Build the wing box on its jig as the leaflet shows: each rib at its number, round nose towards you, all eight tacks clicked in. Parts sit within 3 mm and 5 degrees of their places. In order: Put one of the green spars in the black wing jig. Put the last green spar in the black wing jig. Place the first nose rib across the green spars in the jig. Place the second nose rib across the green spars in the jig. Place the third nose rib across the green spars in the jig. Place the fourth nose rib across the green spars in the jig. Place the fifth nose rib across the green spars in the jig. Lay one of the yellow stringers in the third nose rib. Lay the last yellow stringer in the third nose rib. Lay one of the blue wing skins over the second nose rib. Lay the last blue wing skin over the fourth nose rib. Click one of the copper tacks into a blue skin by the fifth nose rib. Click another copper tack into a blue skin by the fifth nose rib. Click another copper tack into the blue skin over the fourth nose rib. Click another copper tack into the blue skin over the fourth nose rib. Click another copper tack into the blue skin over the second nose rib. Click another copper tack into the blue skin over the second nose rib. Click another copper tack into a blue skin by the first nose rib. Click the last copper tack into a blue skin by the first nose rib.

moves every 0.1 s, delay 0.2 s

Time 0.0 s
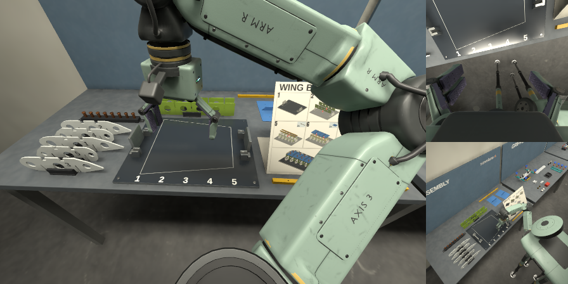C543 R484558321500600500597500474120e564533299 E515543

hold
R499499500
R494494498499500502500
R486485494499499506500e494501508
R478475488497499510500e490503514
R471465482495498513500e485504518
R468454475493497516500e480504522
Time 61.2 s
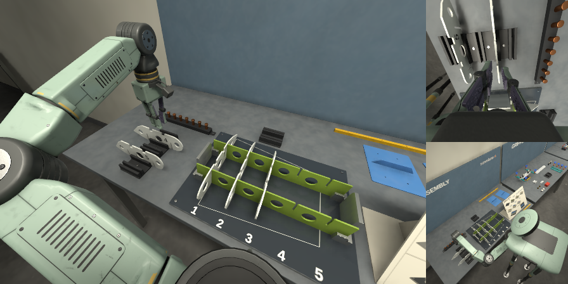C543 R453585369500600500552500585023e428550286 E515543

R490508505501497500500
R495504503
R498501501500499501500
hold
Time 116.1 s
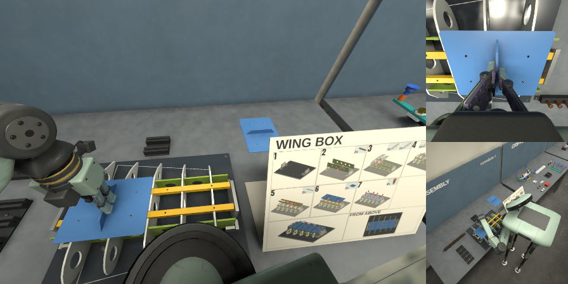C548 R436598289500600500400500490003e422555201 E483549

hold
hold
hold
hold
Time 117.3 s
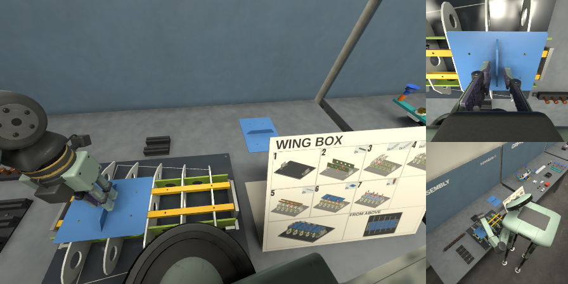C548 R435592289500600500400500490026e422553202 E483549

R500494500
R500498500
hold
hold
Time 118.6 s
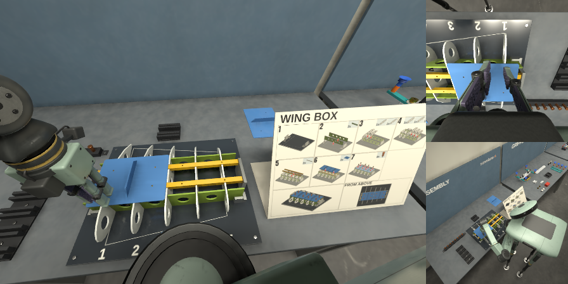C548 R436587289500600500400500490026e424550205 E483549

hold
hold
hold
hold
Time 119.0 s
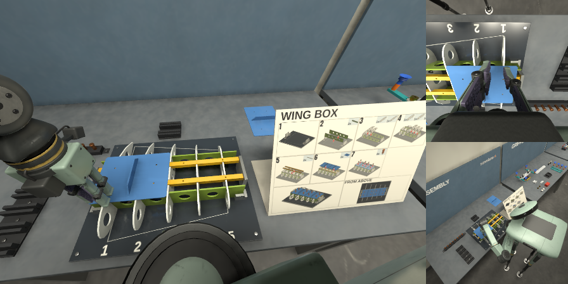C548 R436587289500600500400500490026e423550203 E483549

R507501506500497500500
R516501513500494500500
R527502523500491500500
R535504530500488500500e490480536
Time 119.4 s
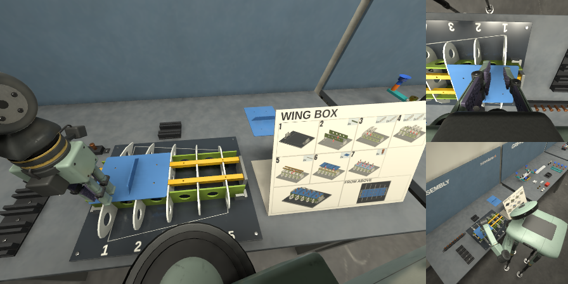C548 R437588291500600500401500488026e423549204 E483549

R541505535500485500500e484485548
R542504536500484500500e480495558
R544504537500484500500e481499566
R543504537501484500500e487500567
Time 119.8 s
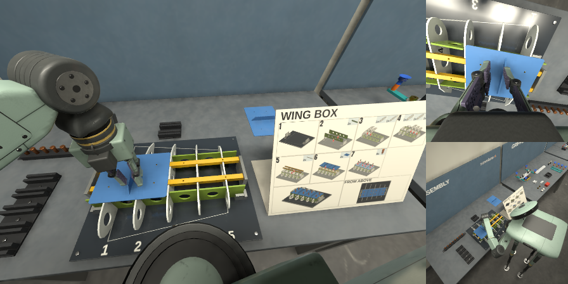C548 R452589303500600500405499470026e419541218 E483549

R543504537501484499500e491503570
R543504537501485499500e497503570
R544504537501485499500e504503571
R544504538501484500500e510505571
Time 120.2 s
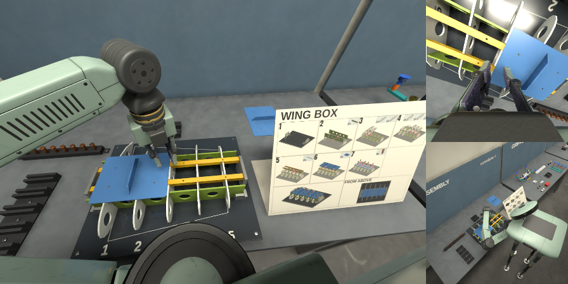C548 R470591319500600500414499449026e413541246 E483549

R544504538501484500500e515506568
R544505538501484500500e520509566
R544504537501484499500e525503558
R544504537501484499500e529503555
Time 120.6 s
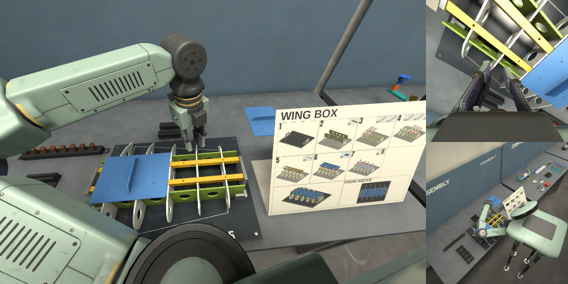C548 R488592334499600500428499431026e417542276 E483549

R543504538501484500500e532505552
R542505537501484500500e535502546
R543505538501484500500e538496540
R543503537501485499500e539503539
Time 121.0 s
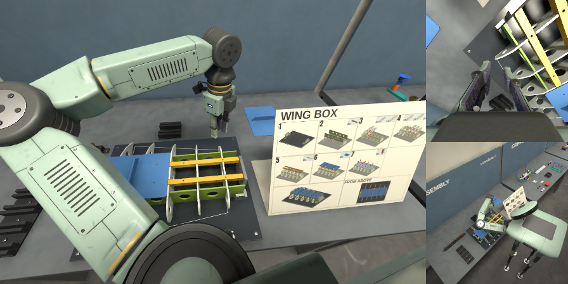C548 R507594350499600499446499416026e429543300 E483549

R543504537501485499500e540513539
R543505538501484500500e544511536
R543505539501484500500
R544503538501484500500
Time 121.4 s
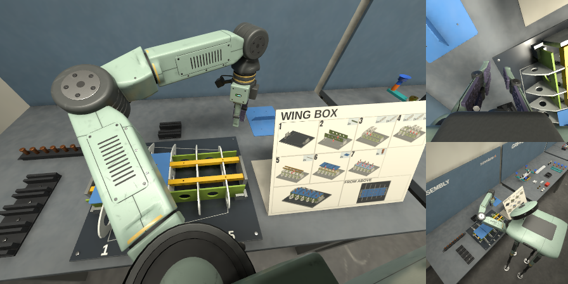C548 R525596365500600499466499406026e446545317 E483549

R543504538501484500500
R542505538502484500500
R542507538502484499500
R540509535501485499500
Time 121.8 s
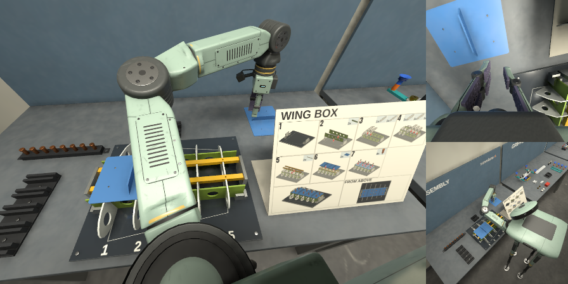C548 R543597380499600499488499401026e467546329 E483549

R530516527501489500500
R521522520501492500500
R510521512
R503516505501498500500
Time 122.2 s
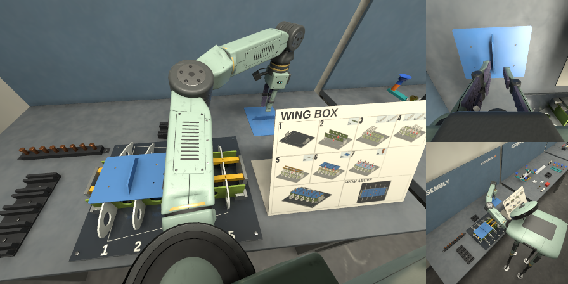C548 R558602393500600499507499400026e488550335 E483549

R500509502
hold
hold
hold
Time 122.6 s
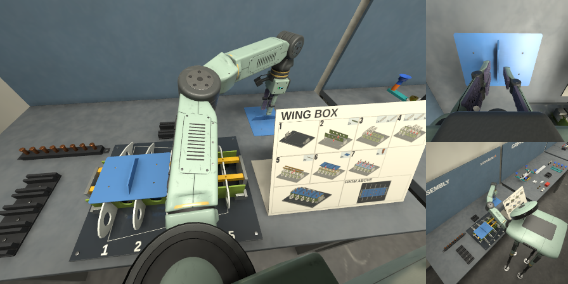C548 R560608395500600500510500400026e492553336 E483549

R498506499
R498513497
R498519498
R499519499
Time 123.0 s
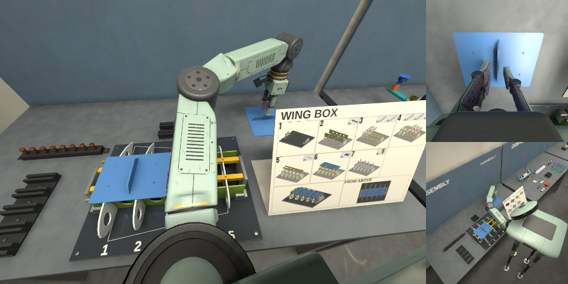C548 R560610395500600500510500400026e492554336 E483549

R499516500
R500512500
R500506500
hold
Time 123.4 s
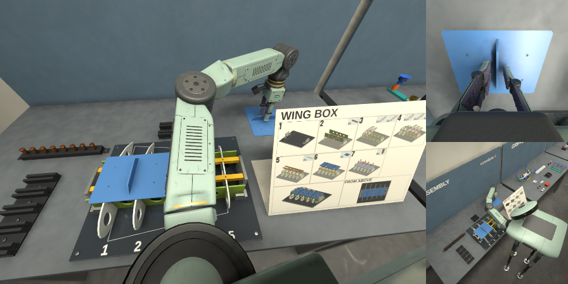C548 R559617394500600500510500400026e490557337 E483549

hold
R500500500501500500474
hold
hold
hold
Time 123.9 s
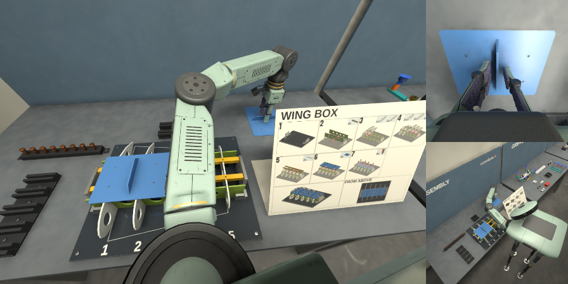C548 R559618394500600500510500400026e489557337 E483549

hold
hold
hold
hold
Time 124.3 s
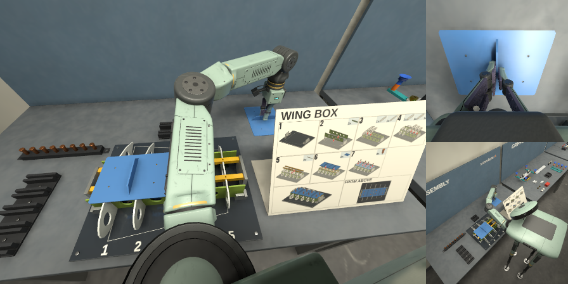C548 R559618394500600501510501400004e489557337 E483549

hold
hold
R500495500
R500485500
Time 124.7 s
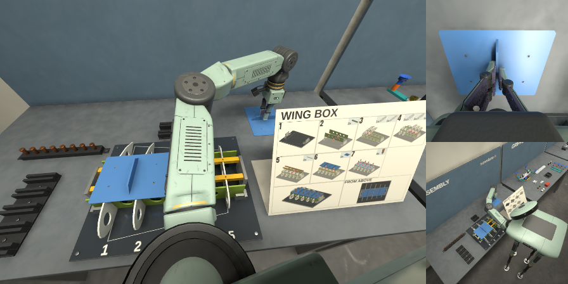C548 R559618394500600501510501400003e489557337 E483549

R500473500
R500463499
R499458500
R498456500
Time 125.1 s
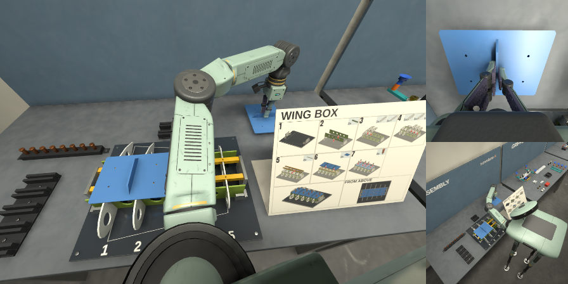C548 R559612394500600500510500400003e490555336 E483549

R490459502
R478464504
R463474507
R451484508
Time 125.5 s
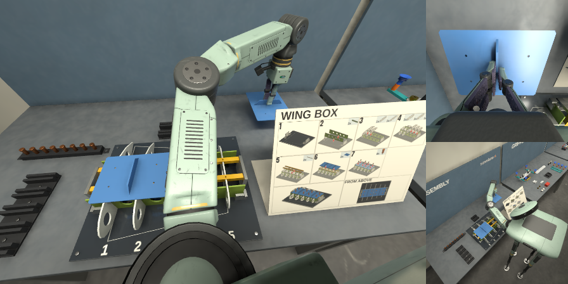C548 R558595394500600501510501400003e491547334 E483549

R446495504499503500500
R445498497499507500500e454501491
R449499486500511500500
R458500475500515500500
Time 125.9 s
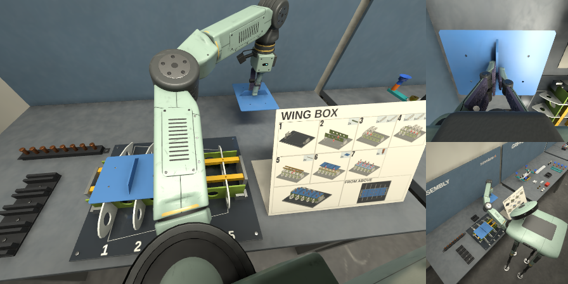C548 R539588397500600500508500400003e479543331 E483549

R470500467499519500500
R480499464499520500500
R485499463499520501500
R487500463499519501500
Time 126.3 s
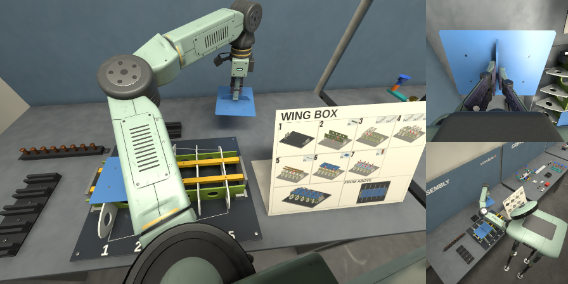C548 R521588388500600501487501401003e459544324 E483549

R487500463499520500500
R487500463499520500500
R487500463499520500500
R487500462499520500500
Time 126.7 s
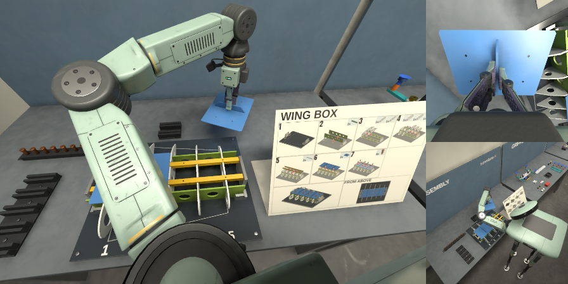C548 R515588373500600501460501408003e446543316 E483549

R487499463498519500500
R486499463499520500500e479510483
R487499463499520500500
R487500463499519500500
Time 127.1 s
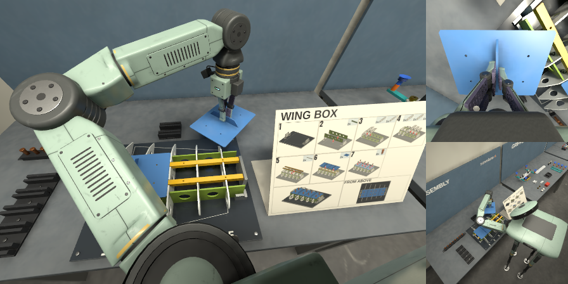C548 R509588357500600501436501423003e435545308 E483549

R487500463499520500500
R486500463499520500500e482502476
R486500463499520500500e483497472
R487499463499519500500e484499472
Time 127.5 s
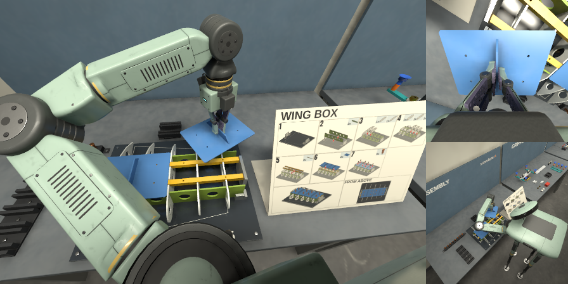C548 R503588342500600501417501445003e426549300 E483549

R487499463499519500500e485497469
R487500464499519500500e485501470
R489505468499517500500e487504474
R492513476499513500500e490503477
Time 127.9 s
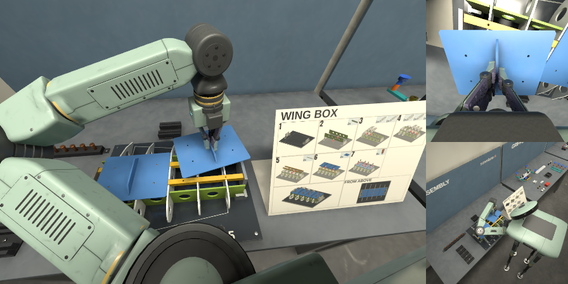C548 R498588326500600501405500470003e419549287 E483549

R495517486499508500500e494499482
R498515494499503500500
R500510499
hold
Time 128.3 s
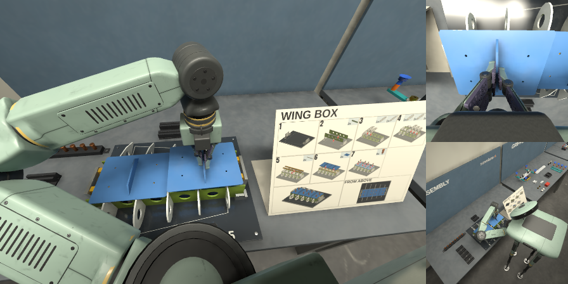C548 R494593316500600501401500489003e414549277 E483549

R500501500
hold
hold
R500502501
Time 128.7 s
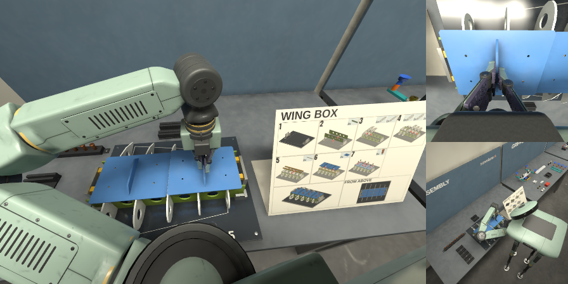C548 R494595316500600500401500490003e414550277 E483549

R501505501
R501506501
R500505500
hold
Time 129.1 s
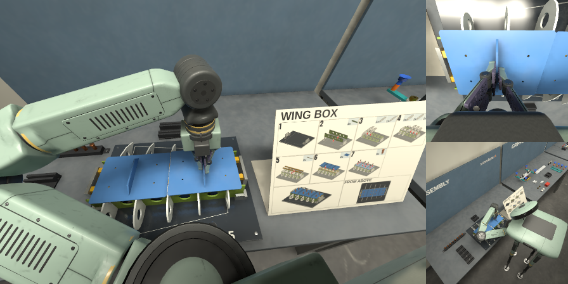C548 R494597316500600500401500490003e414551277 E483549

R500501500
R500501500
hold
E502500
E518500
E543500
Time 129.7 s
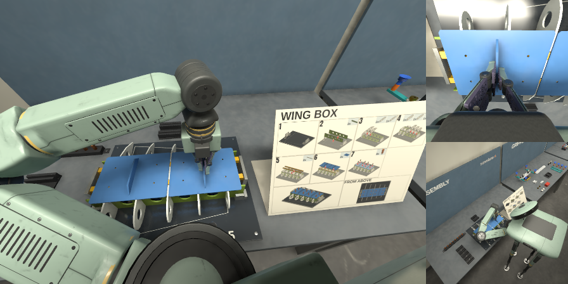C548 R494598316500600501401500490003e414551277 E483549

E564500
E567500
E548500
hold
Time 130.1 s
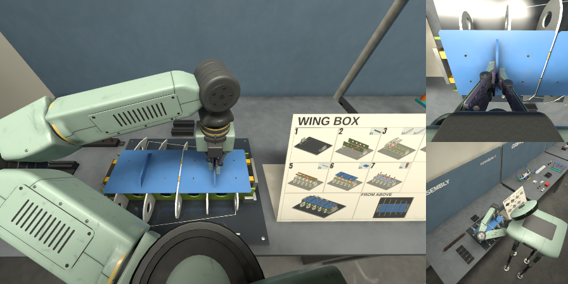C548 R505598316500600501400500503003e420551288 E490549

hold
hold
hold
hold
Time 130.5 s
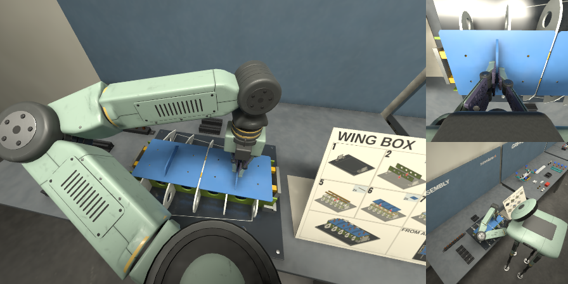C548 R519598314500600501402500519003e430551300 E500549

hold
R500502500499501500520
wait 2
R500500500500500500500
hold
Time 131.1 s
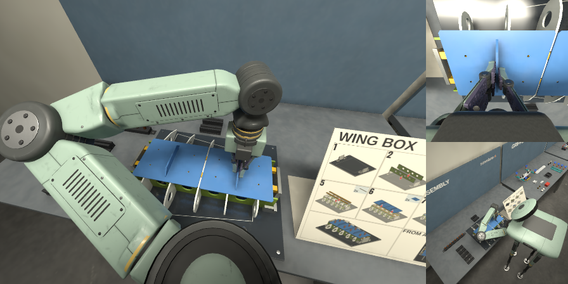C548 R519598314500600500402500520008e430552301 E500549

hold
R500499500
R500491500
R499482501
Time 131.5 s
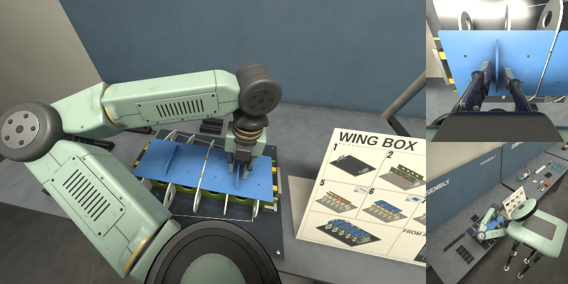C548 R519598314500600500402500520026e430552301 E500549

R492476506500504500500
R483476511500509500503e493499489
R472483519500513500503e487499479
R466494523500517500500e483494468
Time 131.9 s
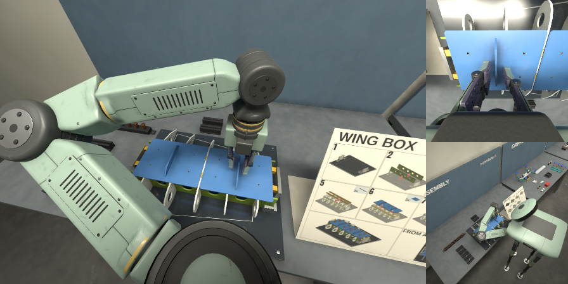C548 R518592315500600500402500522026e430550300 E500549

R463501525500519500500e484498469
R463502525500519501500e486501474
R462502526500519501500e489501477
R462501526501519500500e492497477
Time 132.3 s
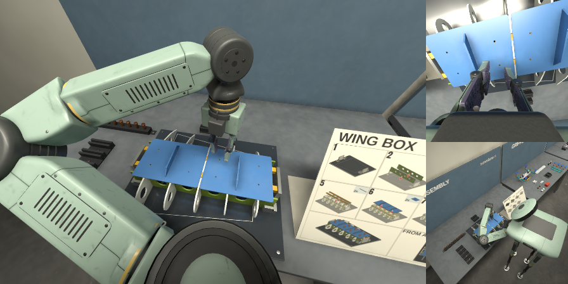C548 R505588324501600500410501544029e424549289 E500549

R462501526501519500500e493499481
R462502526501519500500e495497483
R463502526500519501500e496502491
R463502525501519501500e498500493
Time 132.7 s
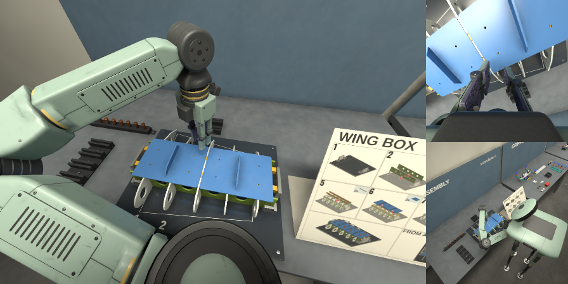C548 R489589334501600500425501566029e420550280 E500549

R463502526501519500500e498499493
R462501526501519500500e498502497
R463501526501519501500e500500500
R464502525500519501500e502496501
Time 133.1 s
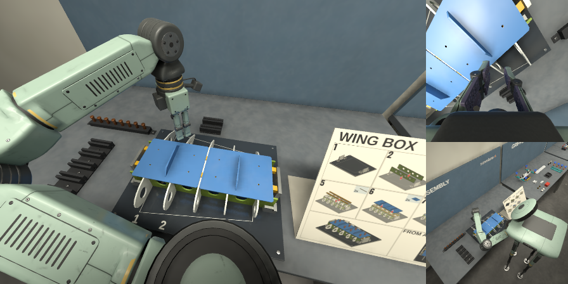C548 R473589345501600500446501584029e419550276 E500549

R463501526500519501500e501500503
R462501526501519500500
R462502526501519500500
R464502526501519501500e504500510
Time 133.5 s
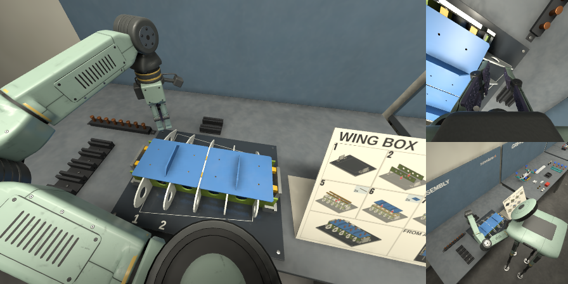C548 R457590356501600499471501596029e419550277 E500549

R464502526501519501500e507492511
R464503526501518501500e506497513
R467511524501517501500
R471520521501515501500
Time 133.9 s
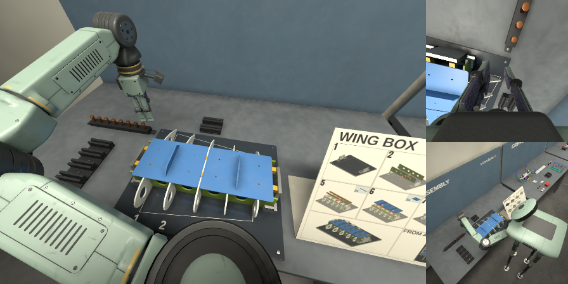C548 R441590366501600499498501600029e420550281 E500549

R481528514501510500500
R491530507501505500500
R499525503500502501500
R501516501
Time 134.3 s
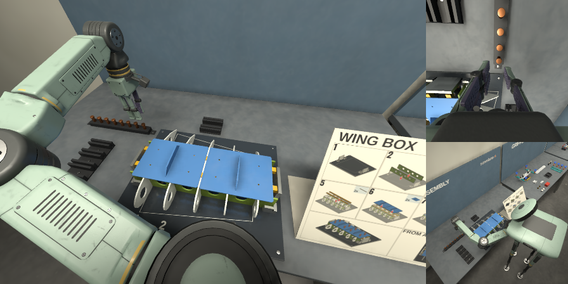C548 R429598374501600500518500598029e421555286 E500549

R501507501
hold
hold
hold
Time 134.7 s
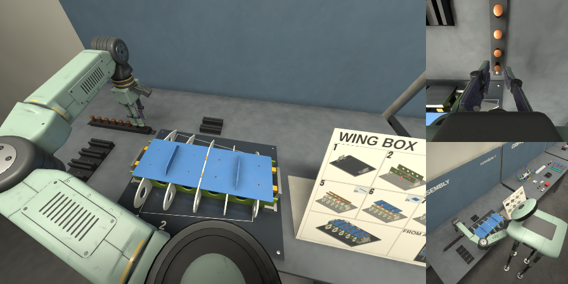C548 R429605375500600500520500598029e420559287 E500549

R501509500
R502517501
R501519501
R501515501
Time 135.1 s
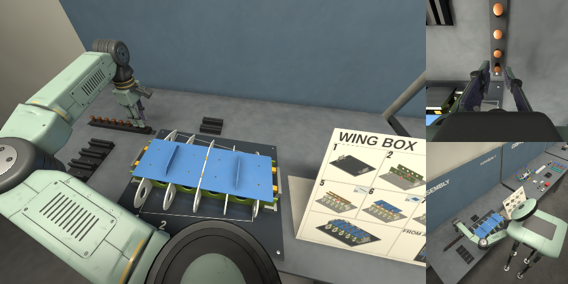C548 R429608375500600500520500598029e420559287 E500549

R500508500
R500503499
hold
R500500500501500500471
